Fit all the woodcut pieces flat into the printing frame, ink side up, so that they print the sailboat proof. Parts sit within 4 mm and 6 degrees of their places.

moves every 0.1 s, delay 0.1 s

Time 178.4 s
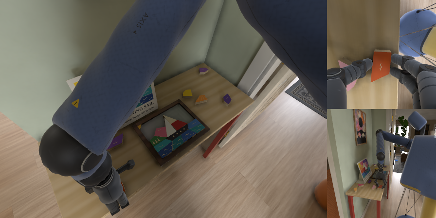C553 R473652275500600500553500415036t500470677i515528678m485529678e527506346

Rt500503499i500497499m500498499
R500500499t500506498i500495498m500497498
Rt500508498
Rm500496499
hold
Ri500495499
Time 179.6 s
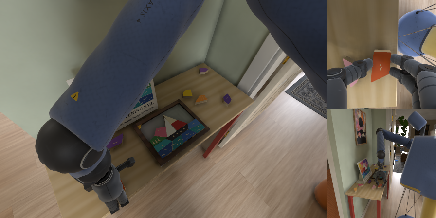C553 R473647276500600500553500415034t500471676i515527678m485527678e529501345

R524479526
R529488533500499500500
R531494536500499500500e552492515
R532498535500499499500e550495513
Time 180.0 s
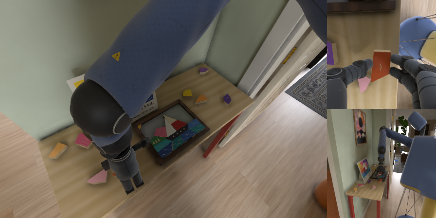C553 R484639289499600500555500416034t500471676i515527678m485527678e547494350

R530499535500499499500e549498512
R529499535500499499500e550499510
R531498535501498499500e551499508
R533498535e552499506
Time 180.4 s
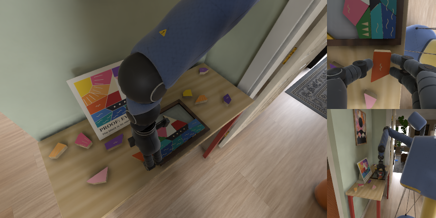C553 R498639305500600499556500417033t500471676i515527678m485527678e569492356

R533499534500499500500e551499505
R532500533500499500500e549501503
R531499533501499499500e547501500
R531498533501499499500e546501497
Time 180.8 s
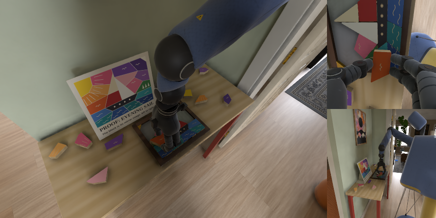C553 R513639321500600499558500419033t500471676i515527678m485527678e592492358

R531498533e546502496
R531500534501499500500e544504496
R531501534500498499500e542505495
R531500534e546515496
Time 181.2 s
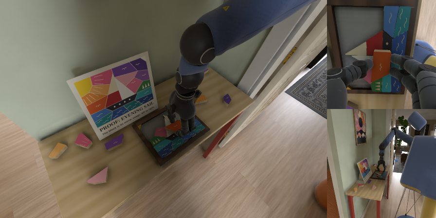C553 R529639339500600499560499420033t500471676i515527678m485527678e617493356

R529501531e547524498
R527503528501499500500
R519508520
R509511510
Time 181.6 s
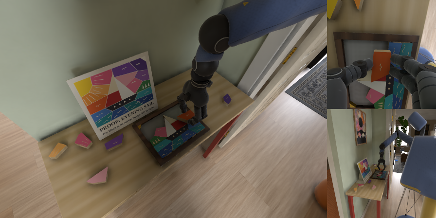C553 R540641351500600499561499421033t500471676i515527678m485527678e631500355

R502507504501500499500
hold
R499499499
hold
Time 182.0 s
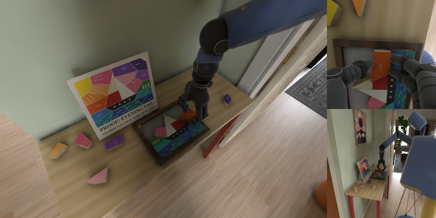C553 R541644353501600500561499421033t500471676i515527678m485527678e633502355

hold
R499500498501499500500t500505499
R498501498i500496499m500497500
R499502498500499499500t500504499
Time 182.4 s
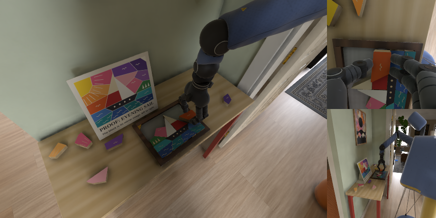C553 R541644352500600501562500421034t500471677i515527678m485527678e633502355

R499503498e504513503
R499503498m500497499e508519504
R500503499i500497499e508517503
hold
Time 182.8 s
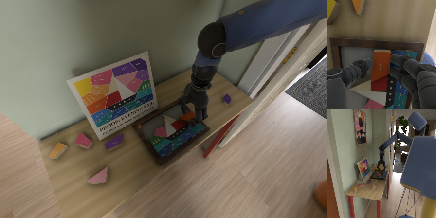C553 R541646352501600500562499422034t500471677i515527678m485527678e633506357

hold
hold
hold
R499498498
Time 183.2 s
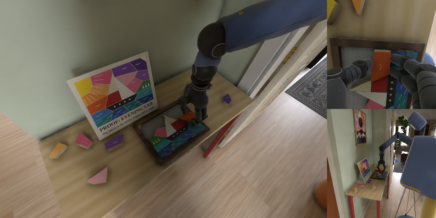C553 R541646352501600500562499422034t500471677i515527678m485527678e634508357

R499498497500500501500
R498499497
hold
hold
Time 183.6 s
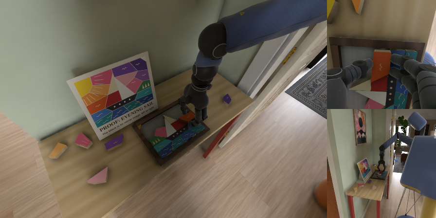C553 R540647352500600500562500422034t500471677i515527678m485527678e634508357

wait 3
Rt500503499i500497499m500498499
Rt500501500i500499500m500499500
Rt500499500i500501500m500501500
Rt500498500i500502500m500502500
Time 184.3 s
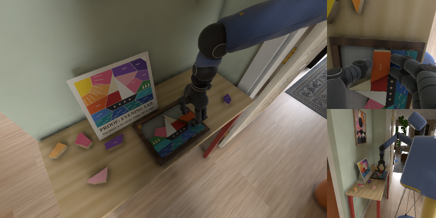C553 R540647352500600500562500422035t500470677i515527678m485528678e634508357

Rt500497500i500504500m500504500
Rt500496500i500505500m500505500
hold
Rm500502500
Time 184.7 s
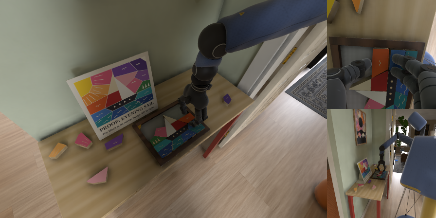C553 R540647352500600500562500422043t500466677i515532678m485532678e634508357

hold
hold
R499491498
R501482499
R505476505500502500500
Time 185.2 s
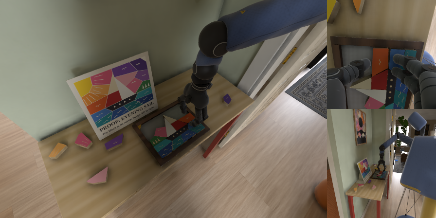C553 R540644352500600500562500422045t500465677i515533678m485533678e635508357

R510475513500504500500
R517483523500507500500
R521493531500509500500e522500491
R522498536500509499500
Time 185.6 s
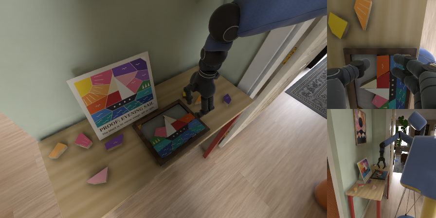C553 R546636360500600500556500417045t500465677i515533678m485533678e642504353

R521498536500509499500
R522499534500510500500
R522499533501510500500
R520506531501509500500e510507498
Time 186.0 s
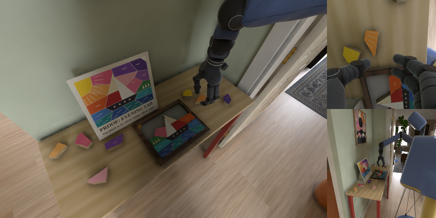C553 R556636376500600499543499410045t500465677i515533678m485533678e650505350

R515513526501507500500e503509501
R509516516501504499500e501512503
R504515505e500513503
R500508499e501507502
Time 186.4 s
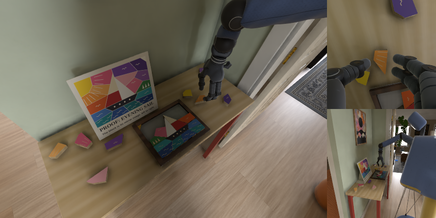C553 R562642386500600499535499406045t500465677i515533678m485533678e653509350

R500502498
hold
hold
hold
hold
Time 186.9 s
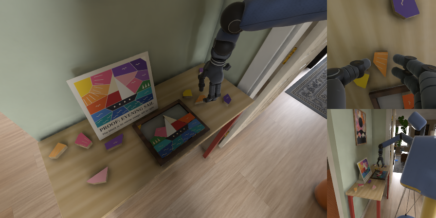C553 R562644386500600500535500406045t500465677i515533678m485533678e653510350

R498498499
hold
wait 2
R500501499t500498500i500502500m500501500
R500504499
